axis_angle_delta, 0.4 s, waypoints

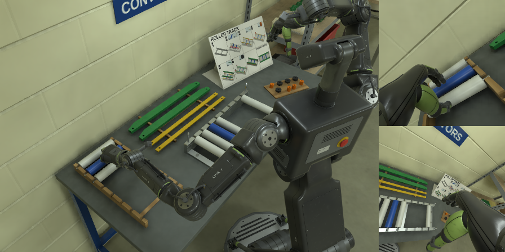R 296 -10 522, 0 0 -100, 100 0 0, 96, tips 15 -12 123, 21 106 124, 4 106 125, -13 107 122, -28 104 102. L 415 659 80, 32 15 -94, -85 -40 -35, 43, tips 15 -17 124, 24 -76 126, 6 -76 125, -10 -40 66, -21 -39 59. Base. Camera -532 752 1156, 65 -31 -70, -43 -90 0

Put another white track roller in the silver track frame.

right position: 0.0 0.0 0.0
left position: 1.2 0.2 -4.7; rotation: 0.43 0.02 0.90 0.3; gripper: 4.3; index: 0.0 0.1 0.0; ring: 0.0 0.0 0.0; little: 0.0 0.0 0.0
base: 0.0 0.0 0.0
